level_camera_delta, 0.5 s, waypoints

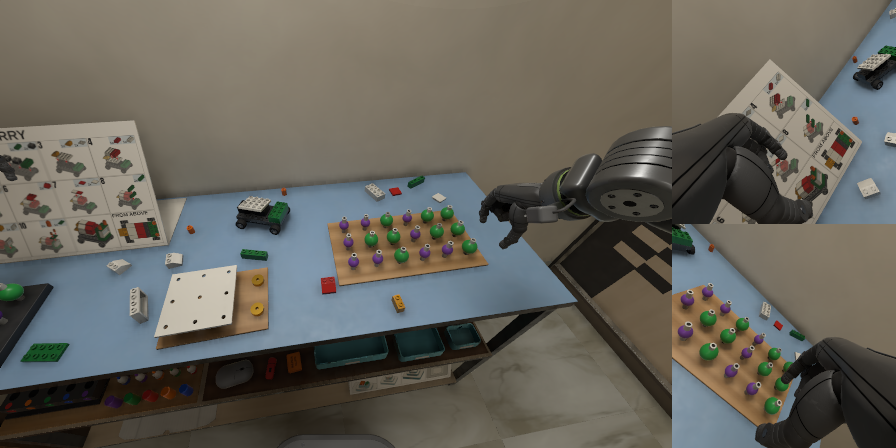R 272 321 300, 1 100 0, -17 1 98, 30, tips 13 10 105, 12 69 105, 5 36 63, -8 34 55, -18 33 50. L -580 265 347, 11 99 -3, -25 0 -97, 30, tips 13 -10 104, 13 -69 106, 5 -37 62, -8 -34 55, -18 -33 50. Base. Head 0 46. Camera 521, 0 72 70, 100 -1 0

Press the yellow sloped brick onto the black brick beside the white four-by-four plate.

R510504503500500501501t501501500i500500500m500500500r500500499l501500500 L510496503500500501500t500500500i500500500m500500500r500500499l501500500 B486542522 E500500
